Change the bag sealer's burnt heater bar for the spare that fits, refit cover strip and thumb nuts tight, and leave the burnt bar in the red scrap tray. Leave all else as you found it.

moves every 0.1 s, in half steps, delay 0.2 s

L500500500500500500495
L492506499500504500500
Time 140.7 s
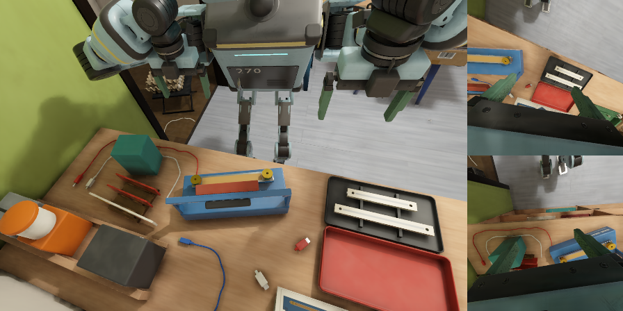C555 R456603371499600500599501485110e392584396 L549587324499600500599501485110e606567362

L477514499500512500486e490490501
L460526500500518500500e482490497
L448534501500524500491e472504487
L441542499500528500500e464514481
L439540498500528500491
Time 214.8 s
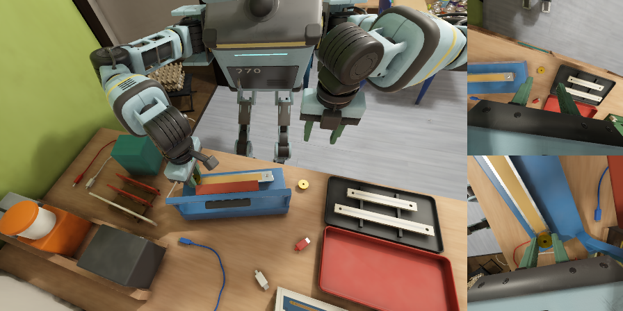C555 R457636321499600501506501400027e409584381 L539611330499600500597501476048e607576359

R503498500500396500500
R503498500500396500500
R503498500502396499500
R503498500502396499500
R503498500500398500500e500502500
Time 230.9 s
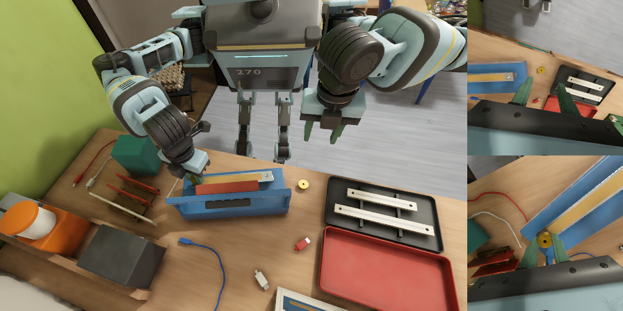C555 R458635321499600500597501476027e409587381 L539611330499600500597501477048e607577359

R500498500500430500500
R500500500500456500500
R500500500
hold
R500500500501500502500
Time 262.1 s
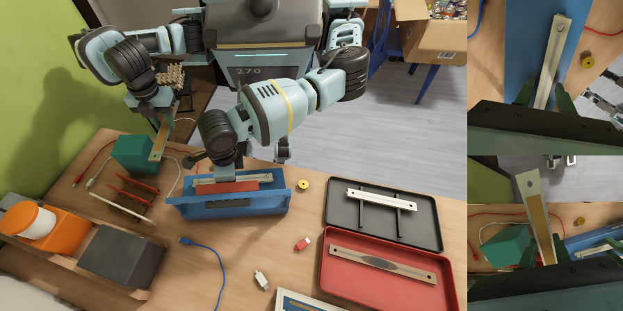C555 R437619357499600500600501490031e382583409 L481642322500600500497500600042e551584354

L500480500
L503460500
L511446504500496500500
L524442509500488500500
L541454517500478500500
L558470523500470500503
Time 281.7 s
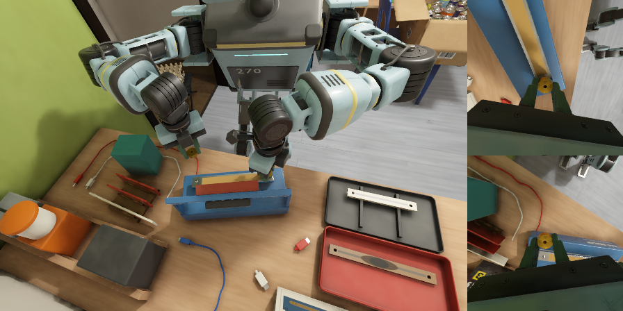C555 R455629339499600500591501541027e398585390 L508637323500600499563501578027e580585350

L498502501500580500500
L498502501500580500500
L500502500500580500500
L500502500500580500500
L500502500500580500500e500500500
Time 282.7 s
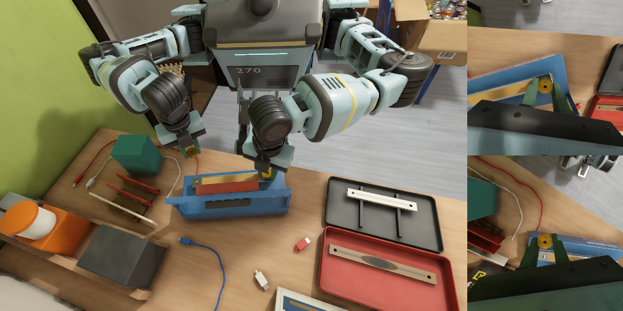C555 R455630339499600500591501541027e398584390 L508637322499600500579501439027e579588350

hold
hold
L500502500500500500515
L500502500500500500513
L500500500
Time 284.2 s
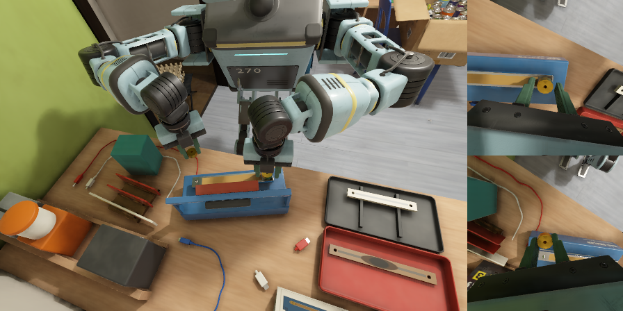C555 R455630339499600500591501541027e398585389 L508637322500600500599500515040e579586350

L500500500500398500500
L500500500500398500500
L500500500500398500500e500486503
L500498500500398500500
L500498500500396500500
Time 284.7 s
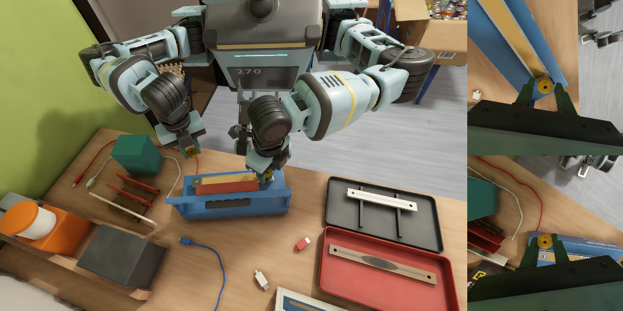C555 R455629339499600500591501541027e398584389 L508637323500600500551500586040e579584350

L503502500500396500500
L500500500500398500500e498484504
L500500500500398500500
L500500500500398500500
L500500500500398500500
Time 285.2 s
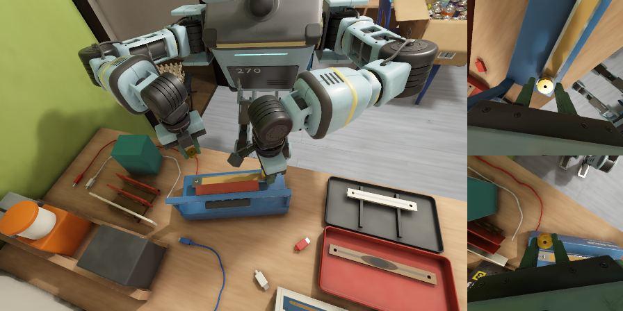C555 R455630339499600500591501541027e398584390 L507637323501600500457500590040e579580351

L500500500500396500500
L500500500500396500500e497482505
L500500500500398500500
L500498500500398500500
L498500501500398500500
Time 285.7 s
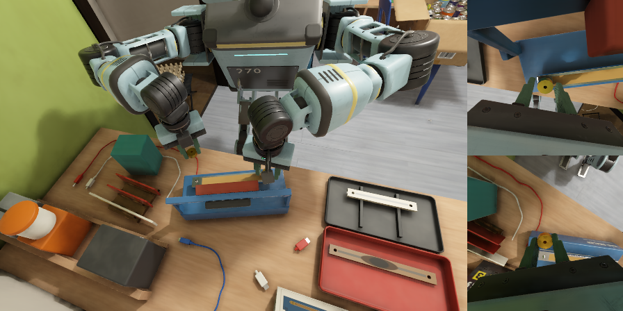C555 R455630339499600500591501541027e398585390 L507637322500600501401500514040e579576352

L498500501500398500500
L500500500500398500500e494478508
L500500500500396500500
L500498500500396500500
L500498500502402499500
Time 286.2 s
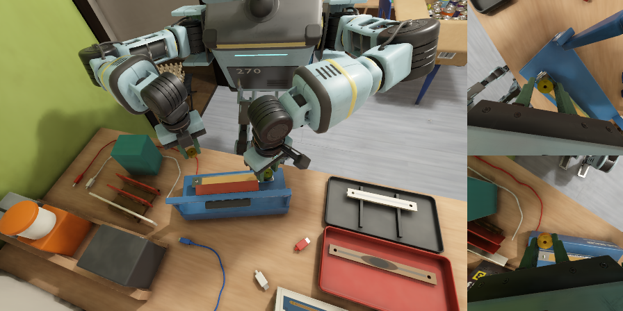C555 R455629339499600500591501541027e398585389 L507637322500600500433500426040e577571354

L502498499502420499500
L500500500500442500500
L500500500500468500500
L500500500500490500500
hold
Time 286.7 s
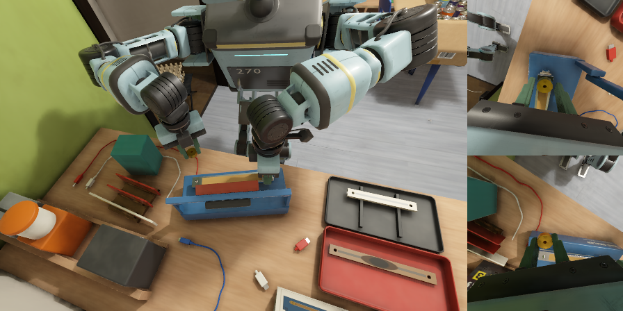C555 R455629339499600500591501541027e398585389 L507636322500600501502501400040e576568356

L500500500500502500480
hold
L500500500500500500500
L500500500
L500500500500504500500
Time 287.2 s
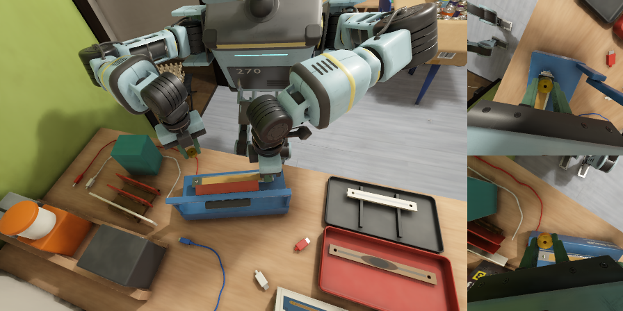C555 R455629339499600500591501541027e398585389 L507636322500600501502501400027e576568356

L500500500500522500500
L500500500500544500490
L500500500500572500500
L500500500500592500500e506512495
L500502500500600500500
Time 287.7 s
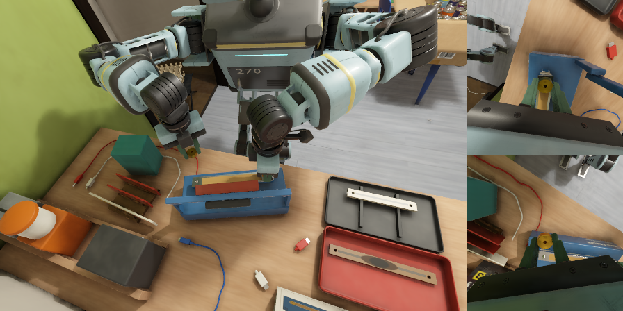C555 R455629339499600500591501541027e398585389 L507636322500600501469501405027e577570355

L500502500500602500500
L500502500500604500500
L500502500500604500500
L500502500500602500500
L500502500500602500500
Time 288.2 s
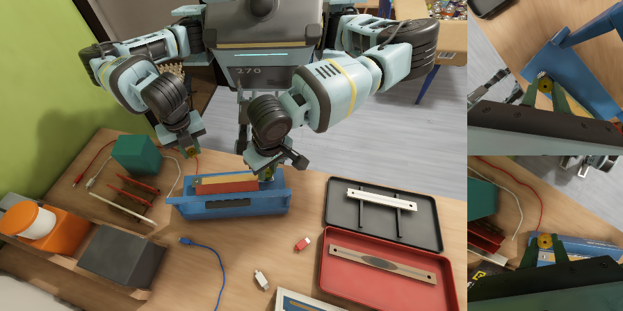C555 R455629339499600500591501541027e398584390 L507636322500600500407501463027e578575353

L500502500500604500500e503510497
L500502500500604500500
L500502500500602500500
L500502500500602500500
L500502500500604500500
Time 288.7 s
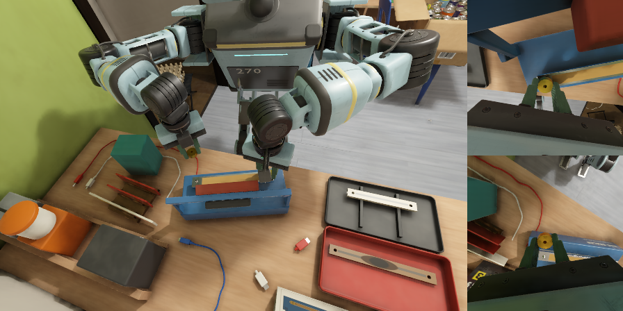C555 R455629339499600500591501541027e398585390 L507636323501600500417501556027e579579352

L500502500500604500500
L500502500500602500500e500510497
L498502501500602500500
L500502500500604500500
L500502500500604500500
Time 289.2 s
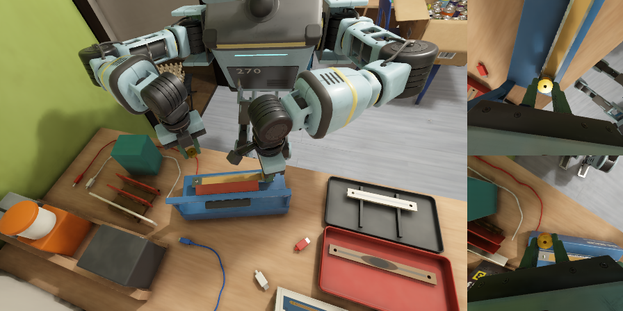C555 R455629339499600500591501541027e398585389 L508637323500600499500501600027e579583351

L500502500500602500500
L500502500500602500500e499504498
L500502500500602500500
L500502500500604500500
L500502500500604500500
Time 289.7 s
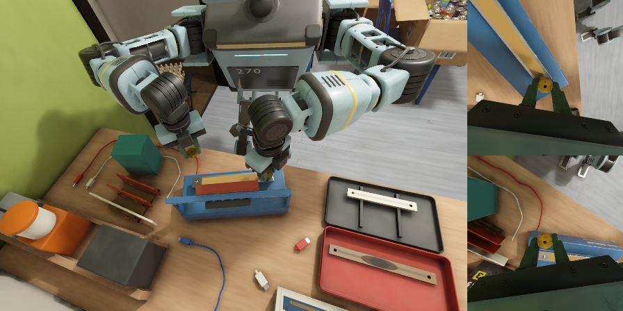C555 R455629339499600499591501541027e398584389 L508637322500600499588501547027e580585350

L500502500500602500500
L500502500500602500500
L500502500500600500500
L500502500500582500500e500502500
L500502500500558500500
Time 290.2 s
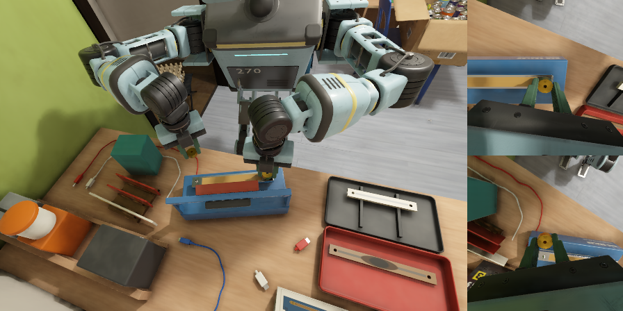C555 R455629339499600500591501541027e398584390 L508637322499600500592501461027e579589349

L500502500500530500500
L500502500500510500500
hold
hold
L500502500500498500514
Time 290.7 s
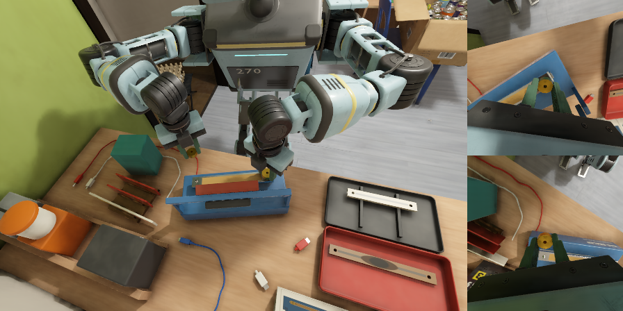C555 R455629339499600499591501541027e398585390 L508637322499600500572501430027e579589349

L500502500500498500513
hold
hold
L500498500500488500500
L500500500500468500500
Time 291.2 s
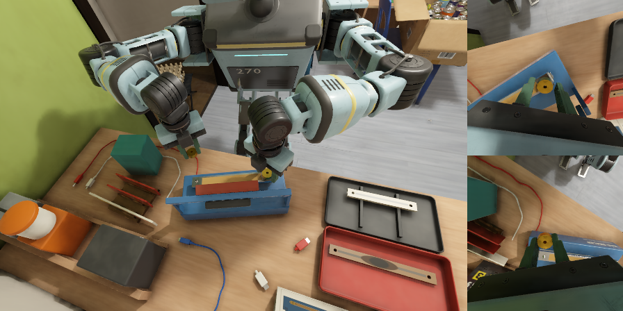C555 R455629339499600500591501541027e398585389 L508637322499600500572501431040e579589349

L500500500500442500500
L500500500500416500500
L500500500500402500500
L500502500500398500500e503488503
L500502500500398500500
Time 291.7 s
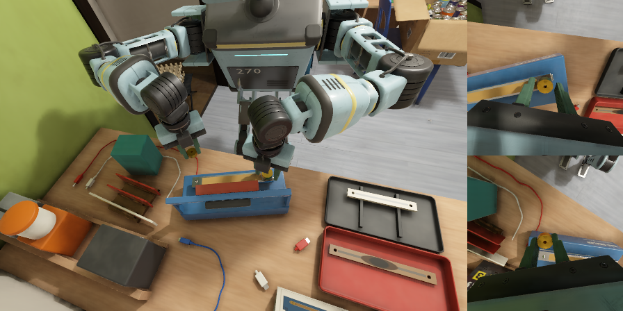C555 R455629339499600500591501541027e398585389 L508637322499600500597500476040e579588350

L500500500500398500500
L498500501500396500500
L498500501500396500500
L500500500500398500500e500488503
L500500500500398500500
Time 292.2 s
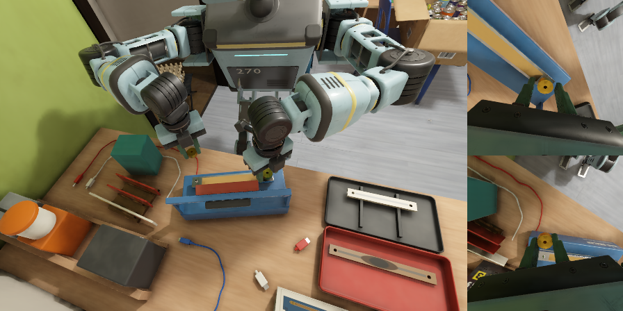C555 R455629339499600500591501541027e398585389 L508637323500600500574500568040e579586350

L500498500500398500500
L500498500500398500500
L500500500500396500500e501484504
L500502500500396500500
L500500500500398500500
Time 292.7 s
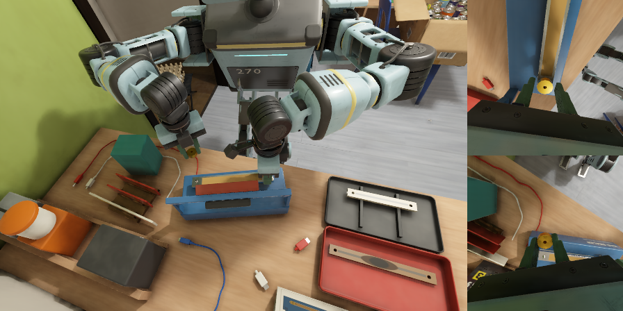C555 R455629339499600500591501541027e398585389 L507637323500600500485500599040e579582351

L500502500500398500500
L500500500500398500500
L498500501500398500500e498478507
L500500500500396500500
L500500500500396500500
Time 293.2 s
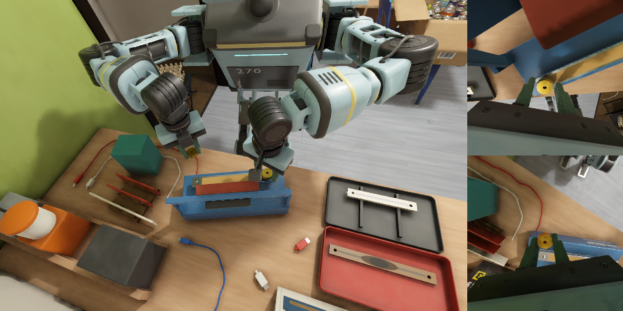C555 R455629339499600500591501541027e398584389 L507637322500600500410500543040e579578352

L500500500500398500500
L500500500500398500500
L500500500500398500500
L500500500500398500500
L500500500500398500500e491478508
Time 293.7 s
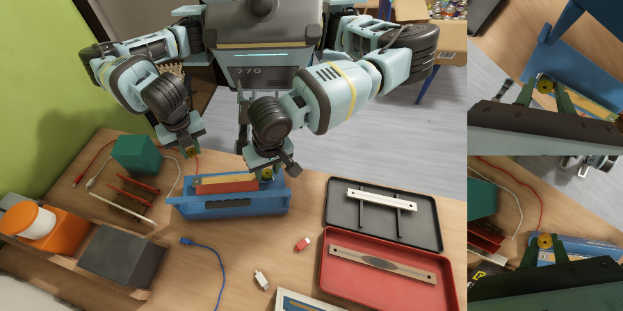C555 R455629339499600500591501541027e398584390 L507637322500600500414500448040e578574353

L500498500502396499500
L500498500500408500500
L500500500500430500500
L500502500500456500500
L502500499500482500500
